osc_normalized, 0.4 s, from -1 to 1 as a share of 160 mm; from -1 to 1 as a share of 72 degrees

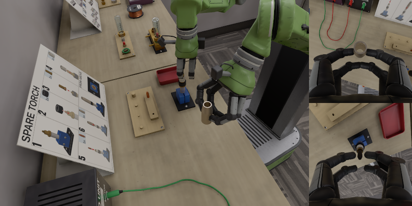R 521 -12 145, 0 0 -100, -63 -78 0, 17, tips 18 -17 131, 18 16 130, -18 15 130, -18 -16 130. L 596 205 195, 56 1 -83, 2 -100 -1, 20, tips 18 17 131, 18 -20 131, -18 -5 131, -18 5 131. Base. Camera 828 455 640, -22 -62 -75, -88 46 -12

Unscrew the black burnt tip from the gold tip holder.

[0.086, 0.034, -0.001, -0.004, -0.003, -0.693, 0.74, 0.000, 0.000, 0.000, 0.000, 0.000, 0.000, 0.000, 0.000, 0.000, 0.000, 0.000, 0.000, 0.000, 0.000, 0.000, 0.000, 0.000, 0.000, 0.92, 0.000, 0.000, 0.000, 0.000, 0.000, 0.000, 0.000, 0.000, 0.000, 0.000, 0.000, 0.000, 0.000, 0.000, 0.000]
